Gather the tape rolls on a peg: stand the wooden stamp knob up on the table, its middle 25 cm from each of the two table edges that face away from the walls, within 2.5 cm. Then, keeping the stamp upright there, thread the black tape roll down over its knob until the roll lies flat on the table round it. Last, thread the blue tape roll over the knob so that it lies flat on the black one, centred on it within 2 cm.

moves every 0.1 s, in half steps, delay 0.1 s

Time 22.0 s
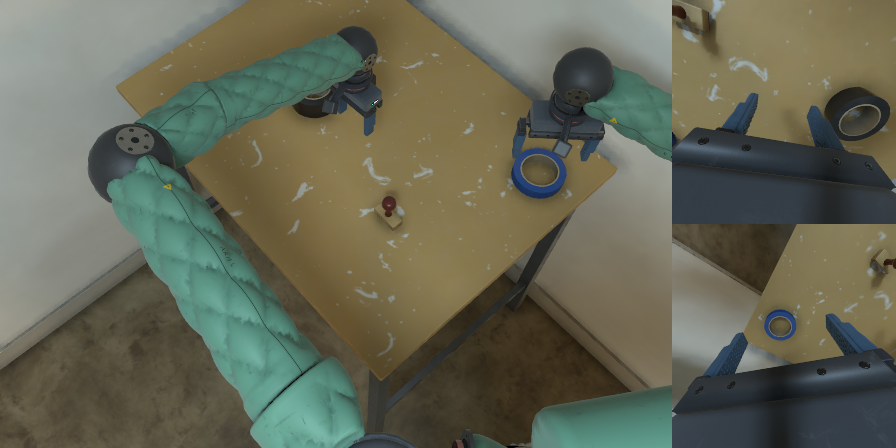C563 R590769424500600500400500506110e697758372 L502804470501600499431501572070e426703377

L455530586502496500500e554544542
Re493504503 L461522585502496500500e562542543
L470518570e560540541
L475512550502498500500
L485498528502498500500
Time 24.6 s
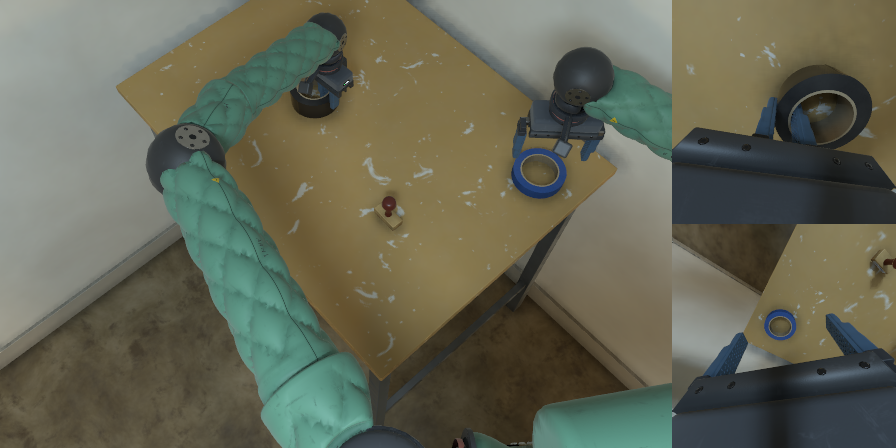C563 R590769424500600500400500506110e697758372 L489823495500600499428501569020e441718387

L502472498
L502450498
L502440498
L500446498
L500464498
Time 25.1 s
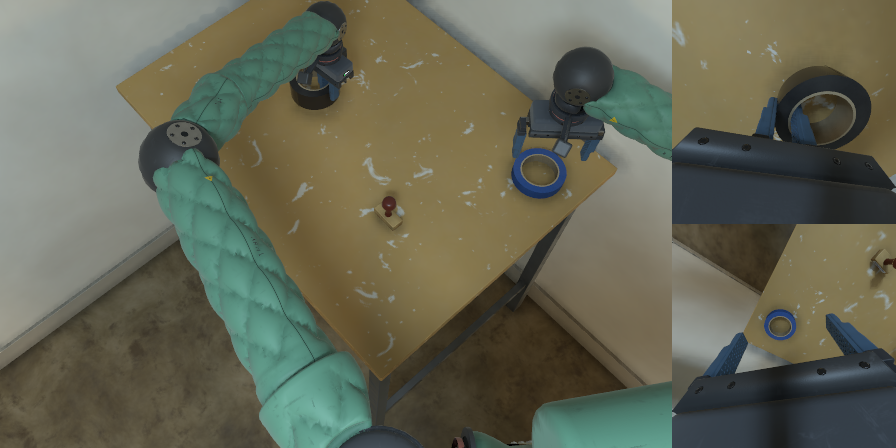C563 R590769424500600500400500506110e697758372 L489813496501600499428501569020e438714386

hold
hold
L500496498502500502500
hold
hold
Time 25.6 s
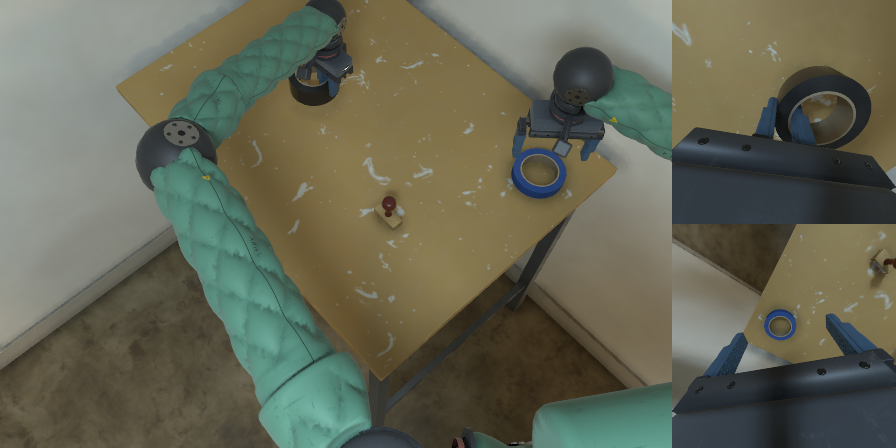C563 R590769424500600500400500506110e697758372 L488812496500600499428501569020e438713386

hold
hold
L505494497
hold
hold
hold
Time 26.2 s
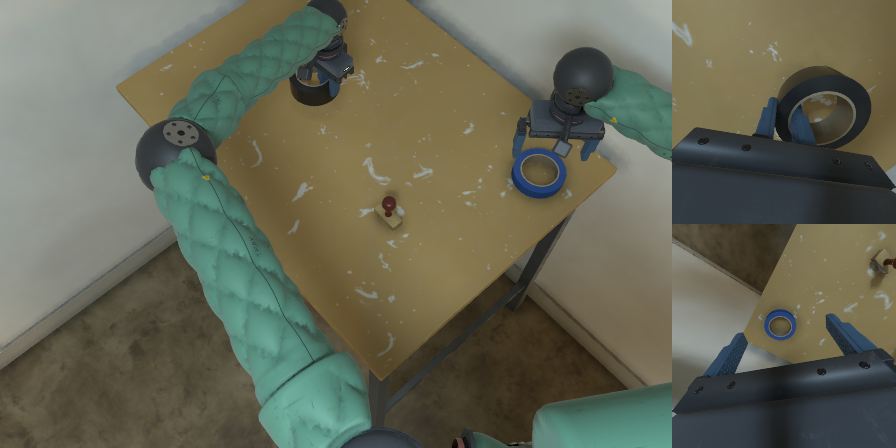C563 R590769424500600500400500506110e697758372 L489812495500600499428500569020e438713386

L512488478e509498508
L522482453e496490497
L532474430e484486489
L541470414e476486484
L545468404e475484481
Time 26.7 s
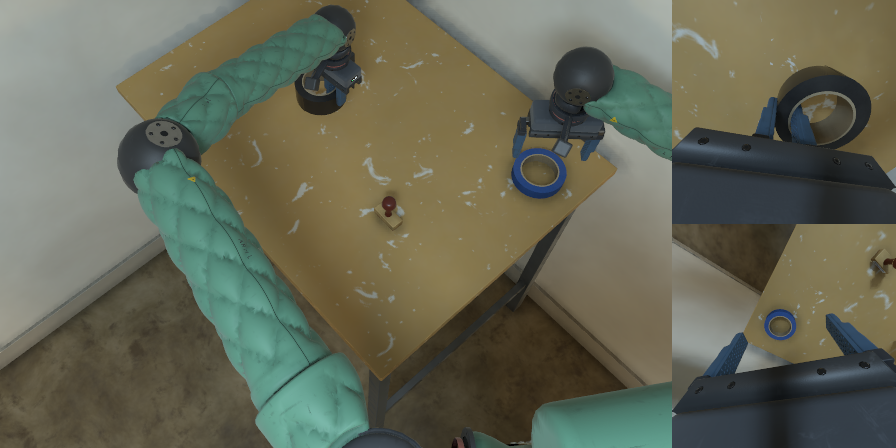C563 R590769424500600500400500506110e697758372 L494809485500600500428500569020e433709382

L547470405e480484484
L547472407e486486487
L552472401e486486487
L552470399e486488487
L551470403e493488493
